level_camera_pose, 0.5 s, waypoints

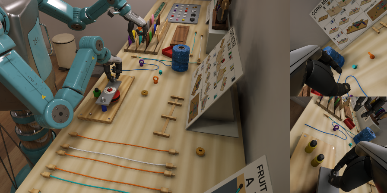R -140 556 898, 0 100 0, 63 0 77, 6, tips 16 33 124, 16 63 125, 7 45 63. L -38 468 1100, 0 100 0, -99 0 12, 17, tips 15 -25 124, 15 -69 126, 7 -44 74. Base. Camera 643, -1 59 81, 100 1 0
R465639475500600500563500577006t500500500i500500500m500500500 L490617525500600500401500512017t500500500i500500500m500500500 B500500500

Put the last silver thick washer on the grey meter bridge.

R465641475500600500563500577000t501510497i501490497 L490617525500600500401500512016t500499500
